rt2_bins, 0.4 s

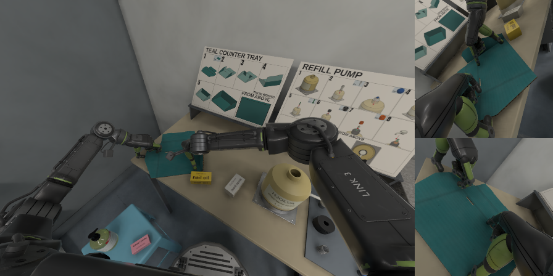R 480 153 812, 1 0 -100, 81 58 1, 75, tips 13 -15 122, 14 105 124, 7 43 74, -10 41 66, -22 39 60. L 470 335 811, 6 -10 -99, -44 89 -12, 33, tips 15 -13 109, 16 -77 107, 6 -44 75, -10 -40 67, -22 -39 60. Base. Head 8 45. Camera 99 14 1342, 70 10 -71, 14 -99 0

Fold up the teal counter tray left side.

0 128 128 128 128 128 128 98 130 131 129 128 128 128 128 128 128 128 128 128 128 128 128 128 127 131 128 128 128 212 128 127 127 128 128 128 128 128 128 128 128 128 128 128 128 128 128 128 128 128
